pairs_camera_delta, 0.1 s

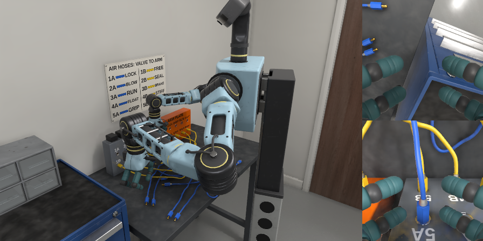R -137 105 1397, 1 93 38, -62 30 -72, 34, tips 19 -25 109, 19 25 109, -19 25 110, -19 -25 109. L -138 219 859, 2 93 37, -34 36 -87, 34, tips 19 25 110, 19 -25 109, -19 -25 109, -19 25 110. Base. Camera 1549, -2 -93 -37

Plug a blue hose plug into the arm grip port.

R: position x=+25 y=-19 z=-32 rotation rx=-0.1 ry=+7.3 rz=+2.3 grip=+1 thumb thumb_x=+0 thumb_y=-1 thumb_z=+0 index index_x=+0 index_y=+0 index_z=+0 middle middle_x=+0 middle_y=+0 middle_z=+0 ring ring_x=+0 ring_y=+0 ring_z=+0 | L: position x=+0 y=+0 z=+0 rotation rx=+0.0 ry=+0.0 rz=+0.0 grip=+1 thumb thumb_x=+0 thumb_y=+0 thumb_z=+0 index index_x=+0 index_y=+0 index_z=+0 middle middle_x=+0 middle_y=-1 middle_z=+0 ring ring_x=+0 ring_y=+1 ring_z=+0 | base forward=+0 left=+0 turn_left=+0.0
